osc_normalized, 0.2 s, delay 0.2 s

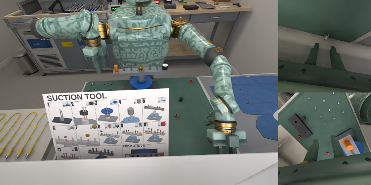R 420 -203 211, 0 -1 -100, -93 36 -1, 32. L 831 279 59, 71 -1 -70, -1 100 -2, 30. Base. Camera 986 -5 577, -72 -2 -70, 2 100 -5

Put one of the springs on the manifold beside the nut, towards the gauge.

[0.000, 0.000, 0.000, 0.000, 0.000, 0.000, 0.41, -0.003, -0.001, -0.053, 0.000, 0.000, 0.000, 0.46, 0.000, 0.000, 0.000]
